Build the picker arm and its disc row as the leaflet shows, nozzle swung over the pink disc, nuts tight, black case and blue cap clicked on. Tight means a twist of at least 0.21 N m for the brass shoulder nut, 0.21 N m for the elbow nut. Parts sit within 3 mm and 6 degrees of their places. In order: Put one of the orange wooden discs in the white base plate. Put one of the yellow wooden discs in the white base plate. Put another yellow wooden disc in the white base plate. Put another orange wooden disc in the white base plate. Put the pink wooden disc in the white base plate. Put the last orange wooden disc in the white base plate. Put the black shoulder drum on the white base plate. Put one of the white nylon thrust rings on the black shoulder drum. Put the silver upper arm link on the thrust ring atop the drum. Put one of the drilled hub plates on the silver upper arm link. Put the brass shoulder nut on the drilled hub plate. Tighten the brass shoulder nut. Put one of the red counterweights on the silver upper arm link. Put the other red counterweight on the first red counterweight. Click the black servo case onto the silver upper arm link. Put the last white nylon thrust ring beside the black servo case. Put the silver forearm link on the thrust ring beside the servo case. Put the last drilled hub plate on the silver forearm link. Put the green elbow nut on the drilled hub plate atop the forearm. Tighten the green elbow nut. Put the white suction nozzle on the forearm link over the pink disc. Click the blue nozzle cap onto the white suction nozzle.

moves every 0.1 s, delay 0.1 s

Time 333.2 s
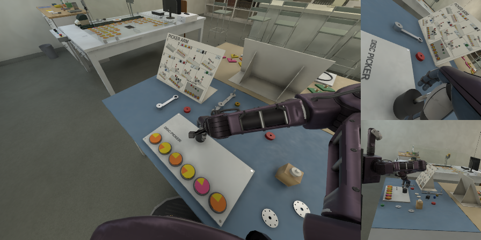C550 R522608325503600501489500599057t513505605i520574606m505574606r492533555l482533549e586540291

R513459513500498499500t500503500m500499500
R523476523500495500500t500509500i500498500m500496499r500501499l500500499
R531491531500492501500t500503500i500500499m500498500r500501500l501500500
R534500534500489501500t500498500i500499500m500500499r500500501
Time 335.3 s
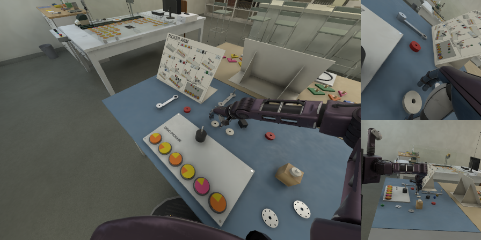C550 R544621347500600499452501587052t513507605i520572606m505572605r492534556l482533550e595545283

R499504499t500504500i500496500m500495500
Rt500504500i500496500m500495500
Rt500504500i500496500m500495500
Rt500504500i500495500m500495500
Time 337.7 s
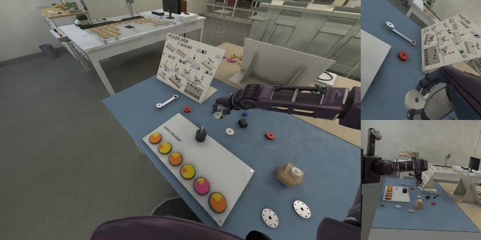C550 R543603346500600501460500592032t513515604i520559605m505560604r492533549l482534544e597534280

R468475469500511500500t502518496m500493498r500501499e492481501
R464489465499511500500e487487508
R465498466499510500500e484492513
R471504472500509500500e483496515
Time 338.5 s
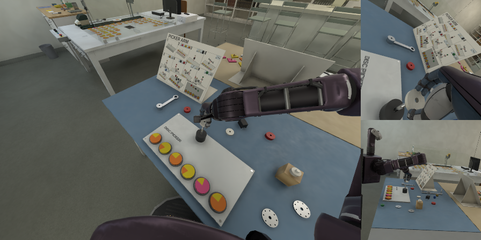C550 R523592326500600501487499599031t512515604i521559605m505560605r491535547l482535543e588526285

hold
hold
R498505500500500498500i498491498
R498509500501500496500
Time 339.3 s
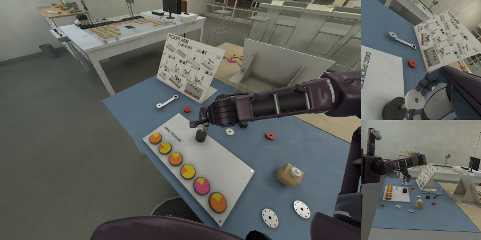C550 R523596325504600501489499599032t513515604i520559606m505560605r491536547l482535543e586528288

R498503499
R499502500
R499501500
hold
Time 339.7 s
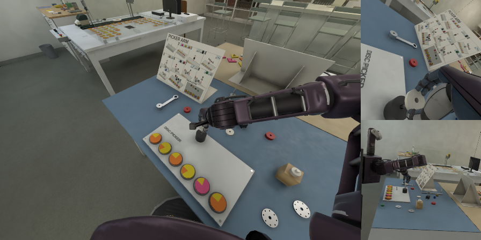C550 R522598325504600501488499599032t513515604i520559606m505560605r491536547l482535543e586529288

R499500499
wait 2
R499512500
R499524500
R499527500
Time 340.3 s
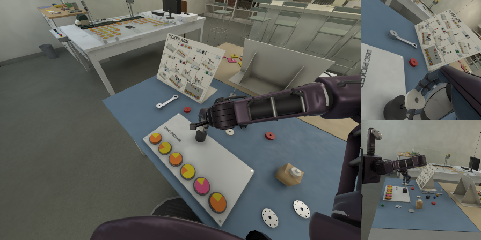C550 R523600325504600501489499599032t513515604i520559606m505560605r491536547l482535543e586531289

R499521499e498513505
R499514499
R499509499t500510499i499494499m500496499
R499505499t500503500i500498500m500499500
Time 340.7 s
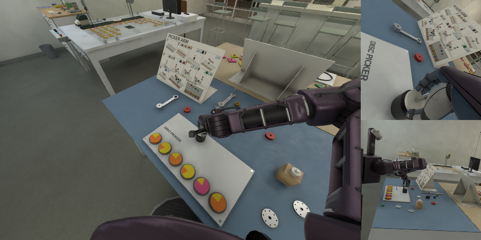C550 R522608325504600501489499599032t513515604i520559606m505560605r491536547l482535543e585537291

Rt500499500i500501500m500501500
R499501500t500497500i500503500m500503500
Rt500495500i500505500m500505500
Rt500492500i500512499m500509500r500498502l500499503
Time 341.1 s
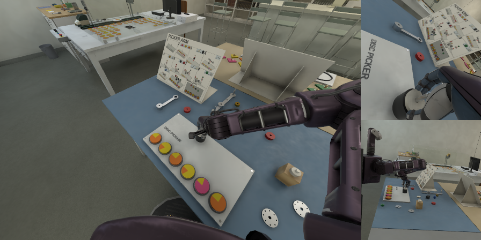C550 R523610325504600501489499599035t513513605i520561606m505561605r491536547l482535543e585538291

Rt500497500i500509499r500499503
Ri500505499m500504500r500498505l500498505
R499492499i499500500l500499502
R499479500i500499500r500500502l500500501
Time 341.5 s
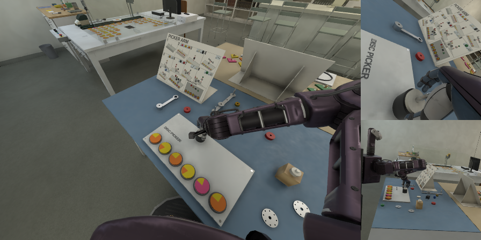C550 R523610325504600501489499599050t513508605i520571605m505569605r492535550l482534546e585538291

R503469506500502500500i500500501m500501500r500500502l501500501
R510465517500504500500i500501500r500499502e504475489
R518471529500508501500r500499502e505479489
R524482538500513501500r500500502l500500501
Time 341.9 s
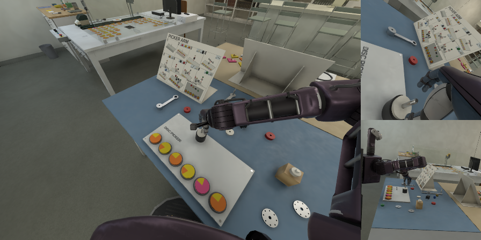C550 R524600328503600501491499600049t513508605i520571606m505570605r492534553l482533548e586531288

R527493542500517500500i500499500l500500501
R527498544500519500500i500499500l500500501
R527499544500519500500l500500501e490503509
R528500544500519500500
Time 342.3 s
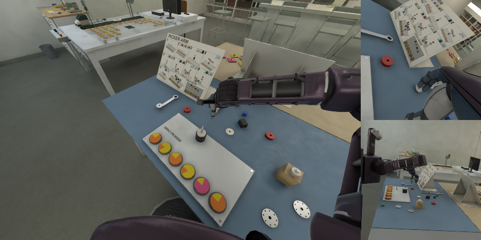C550 R535595345502600500513500599049t513508605i520571605m505570605r492534555l482533549e586529288

R528500544501519500500
R528500544501519500500
R527503543501519500500
R527507542501519500500
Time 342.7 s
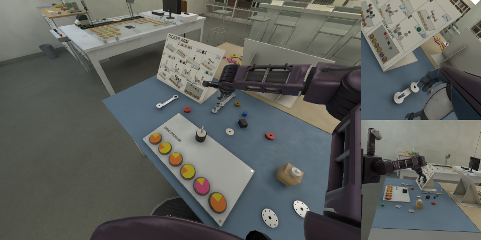C550 R545595361501600499536500593049t513508605i520570605m505570605r492534555l482533550e581532293

R523516537501519500500e472520518
R517525528501519500500
R510528517501516499500
R505526508501511499500
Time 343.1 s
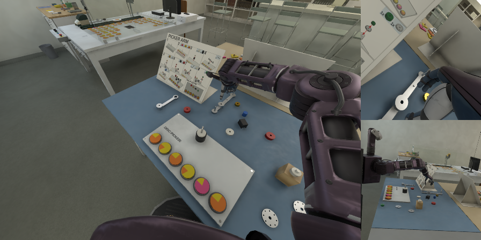C550 R555599377500600499559501581049t513508605i520570605m505570605r492534555l482533550e570540300

R501518502501507499500
R499509500
hold
hold
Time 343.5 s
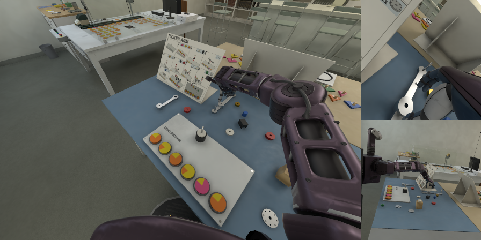C550 R558609381500600499570500571049t513508605i520570605m505570605r492534555l482533550e565547302

hold
R499509499
R499519499
R499524498
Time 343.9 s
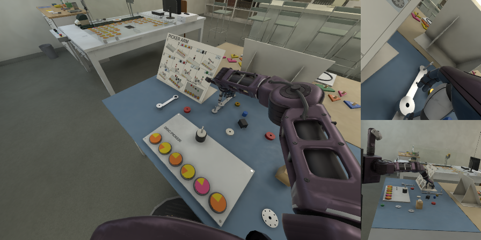C550 R558610381500600500570500571049t513508605i520570605m505570605r492534555l482533550e565548302

R499520499501500500500t500504500i500495500m500495500
R498515499
R499509499t500504500i500495500m500495500
R499504499t500504500i500495500m500496500
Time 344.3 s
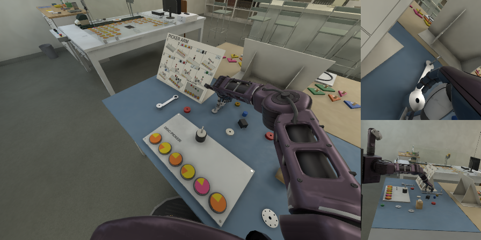C550 R558619381500600500570500571043t513511605i520567605m505567605r492534555l482533550e563553303

Rt500504500i500495500m500496500
Rt500504500i500495500m500496500
Rt500505500i500495500m500496500
Rt500505500i500495500m500496500
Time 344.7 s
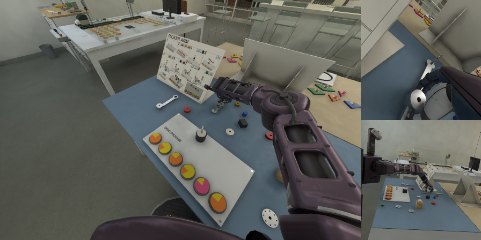C550 R558620381500600500570500571032t513516605i520560605m505561605r492534555l482533550e563554303

Rt499500500i500499500m500498500
Rt500511498i499495499m500496499r500500499
Rt501522494i499490497m500491497r500500497l501500498
R499497499t503531489i498485495m500487495
R499494499t503529490
R499488499t503529489i498484495m499485494r500500498l500500498
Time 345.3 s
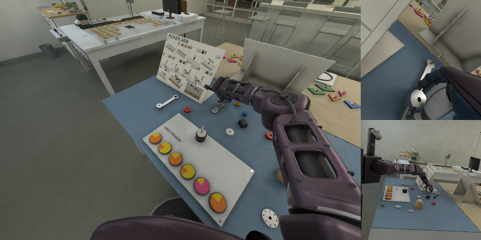C550 R558620381500600500570500571027t513519604i520558605m505560605r492534553l482533548e563554303

R499484499r500500498
R499487499r500500498l500500498e500489501
Rr500500498l501501498e498493501
hold
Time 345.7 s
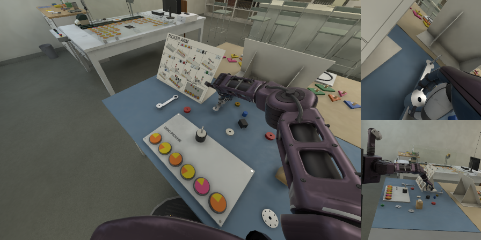C550 R558616381500600500570500571026t513520604i520558605m504560605r492534551l482533546e564550302

Rr500500498l500501498
R499498499
R499491499500501500500
R499480499500503500500t502528490r500501499l500501499
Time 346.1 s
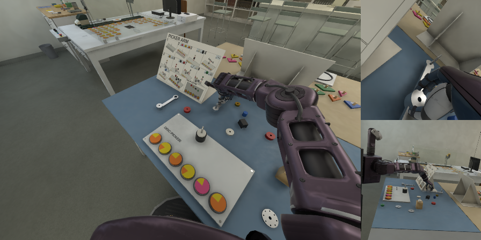C550 R558615381500600500570500571026t513520604i520558605m504560605r492534549l482534544e564550302

R498466497500506499500
R496455495501510499500
R492449491501512499500
R489448485500513499500r500501499e494465497
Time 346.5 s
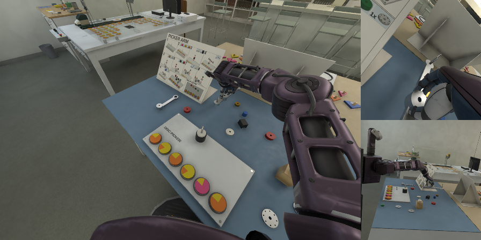C550 R557601379500600501577499563026t513520604i520558605m504560605r492535548l482535543e564543302

R484453478500514499500e491458494
R479460470500514499500e488453491
R474471463500514499500e484452489
R471483457499514500500e479455488
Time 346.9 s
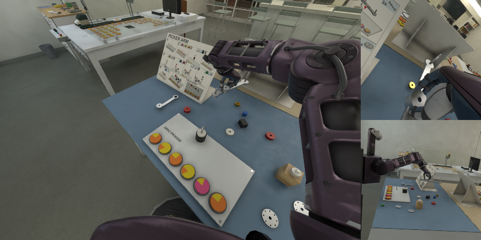C550 R551583370501600501588498548026t513520604i520558605m504560605r492535547l482535543e562527300

R470493454499515500500e476461488
R470498453499515499500e474468488
R471501455499514499500e474475490
R473505459499514499500e474482492
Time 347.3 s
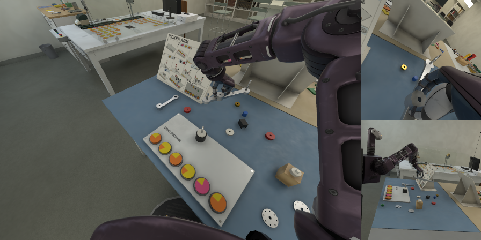C550 R539581352502600501596498529026t512520604i520558605m504560605r492535547l482535543e553511294

R479509467499512499500e479490496
R485512477500509499500
R491511487500505500500
R496506494
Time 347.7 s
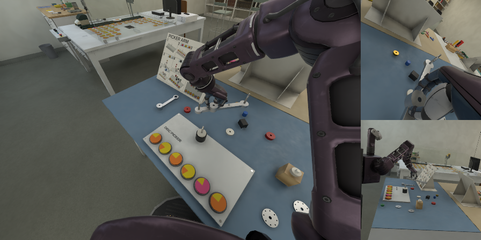C550 R532585340503600501599497515026t513520604i520558605m504560605r492535547l482535543e545506292

R498501497499501500500
hold
R499499499
hold
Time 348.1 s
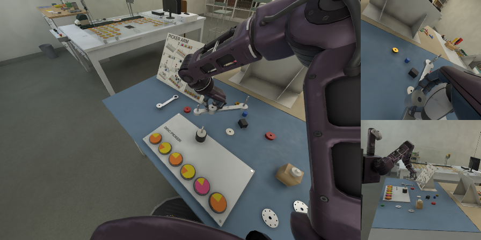C550 R531586339502600500599498513026t512520604i520558605m504560605r492535547l482535543e544506293

B500504495
B500511487
B500519478
B500527469
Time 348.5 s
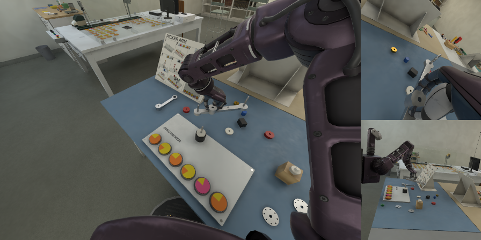C550 R531586339502600500599498513026t512520604i520558605m504560605r492535547l482535543e543506293

B500534460
B500541451
B501548443
B501554437
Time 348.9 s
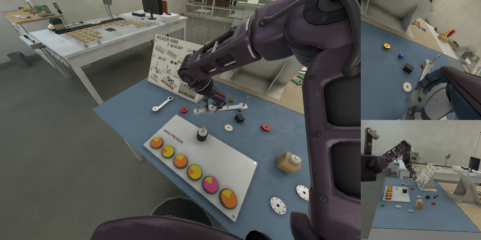C550 R531586339502600500599498513026t512520604i520558605m504560605r492535547l482535543e544506293

B502559431
B502562427
B503566422
B503569419
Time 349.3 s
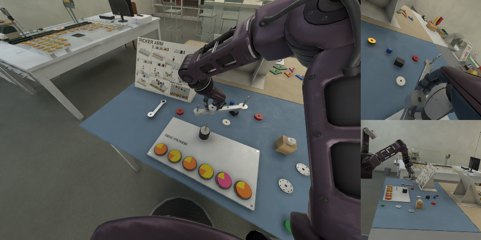C550 R531586339502600500599498513026t512520604i520558605m504560605r492535547l482535543e546506294

B503571417
B503571416
B503570417
B503570418
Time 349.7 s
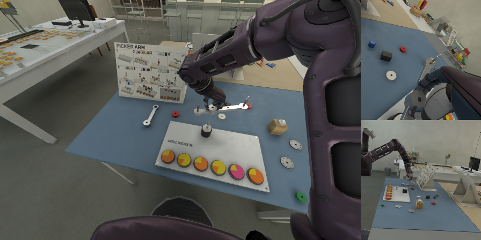C550 R532586340502600500599498513026t512520604i520558605m504560605r492535547l482535543e545506293

B503568421
B503564425
B502560428
B501555434
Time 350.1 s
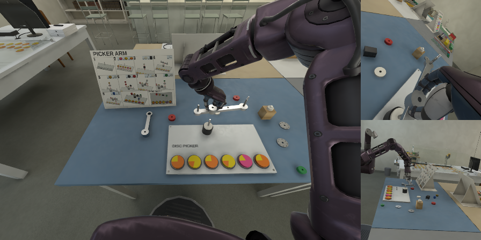C550 R532586339502600500599498513026t512520604i520558605m504560605r492535547l482535543e546506294

B501550441
B501545448
B501537456
B500530464
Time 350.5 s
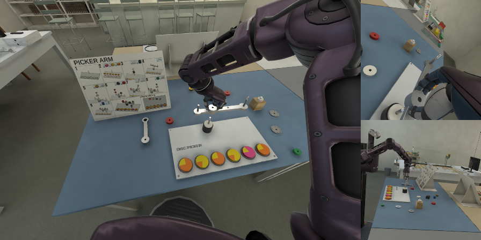C550 R532586339502600500599498513026t512520604i520558605m504560605r492535547l482535543e546506293

B500522473
Rt502528490i498483495m501484494r499501500 B500515483
B500507492
hold
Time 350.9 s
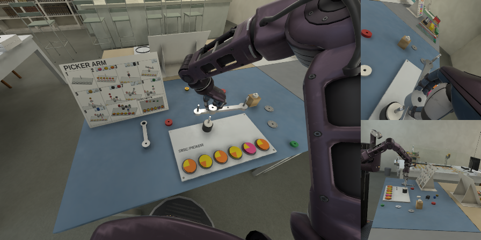C550 R532586339502600500599498513026t512520604i520558605m505560605r492536547l482535543e545506293

hold
hold
hold
Rt505528490
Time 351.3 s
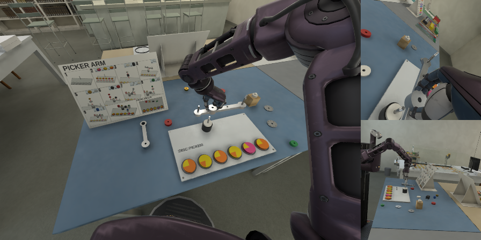C550 R531586339502600500599498513026t511520604i520557605m506560605r491536547l482535543e544506293

hold
hold
R498506499500499500500
R497512500e502510506
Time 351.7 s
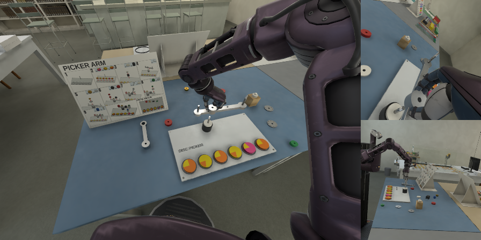C550 R531586339502600500599498513026t512519604i520557605m506559605r491536547l482535543e544506293

R498510500500499499500e503510506
R499503500t505529490e502504502
hold
hold
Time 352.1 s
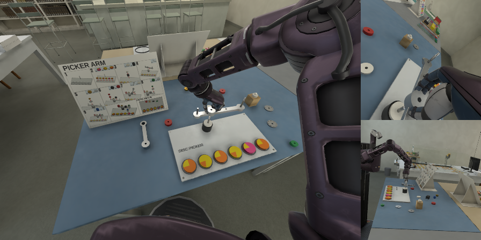C550 R531589340503600500599497515026t512519604i520557605m506559605r491536547l482535543e545509295

hold
R500504498501502500500
R500508497501504500500
R500510497
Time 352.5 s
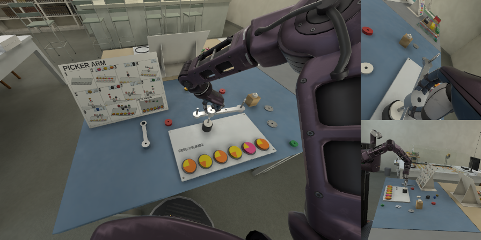C550 R531590339502600500599498513026t513519605i520557605m506559605r491536547l482535543e545510295

R499507498
R499505499
R499503499
R499502499
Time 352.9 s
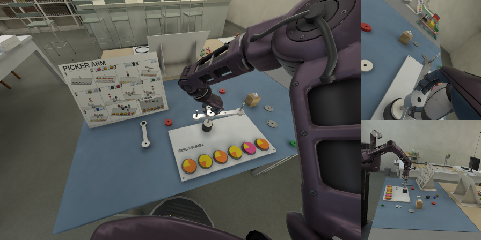C550 R531594339502600500599498511026t513519605i520557605m506559605r491536547l482535543e545512296

R499502499
hold
hold
Rt505529490
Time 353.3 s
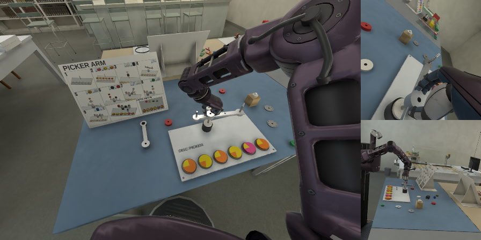C550 R531595339502600500599498511026t513519605i520557605m506559605r491536547l482535543e545512297

hold
hold
R499507499e504508504
R499516499501500500500e505514507
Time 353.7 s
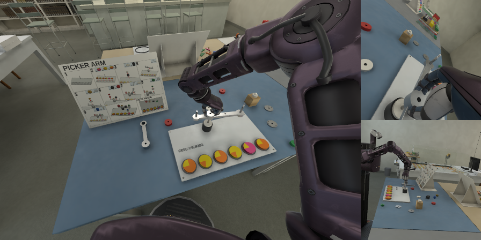C550 R531595339502600500599498511026t514519605i520557605m506559605r491536547l482535543e545512297

R499520499e505517508
R499519499
R499514499
R499510499t502523493i498488496m499489495
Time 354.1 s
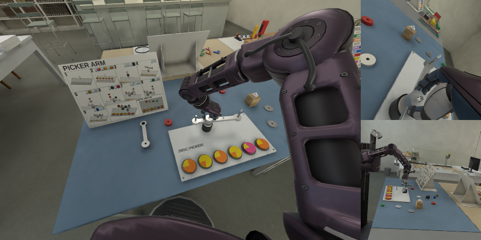C550 R531603339502600501599498511026t515519605i520557605m506559605r491536547l482535543e546518299

Rt500508499i499496499m500496499
Rt500499500i500501500m500501500
R499500499t500497500i500503500m501503500
Rt500495500i500505500m500505500
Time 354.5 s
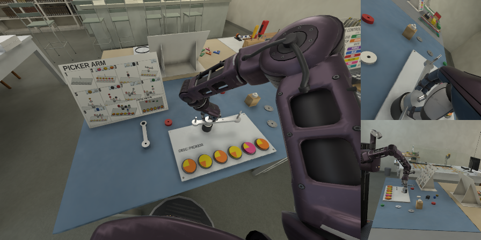C550 R531605339502600501599498511029t514517605i520559606m506560605r491536547l482535543e546520300

Rt499490500i500510500m500510500r500498502l500498502
Rt498491499i500508500m499507500r500497503l500499502
Rt498492499i500504500m500503500r500499505l500498505
Rt498496499m500499500r500500504l500500503
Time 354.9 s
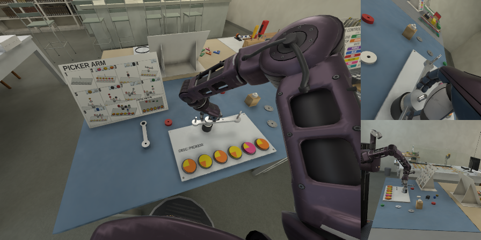C550 R531605339502600501599498511046t514509604i520568606m505569605r491534549l482534545e546520300

Rr500500503l500500502
Rt499500500r500499502l501500501
Rt499501501r500500502l501500501
Rt499502501l500500501
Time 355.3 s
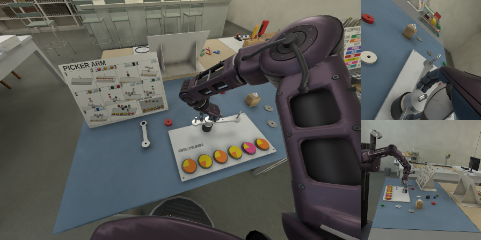C550 R531605339502600501599498511048t512507604i520568606m506568605r491533553l482533548e546520300

Rt500503501r500500502l500500501
R499492499t500503500l500500501
R499479499t500503500
R506467500500498500500t500494500i500508500m500508500e501472487
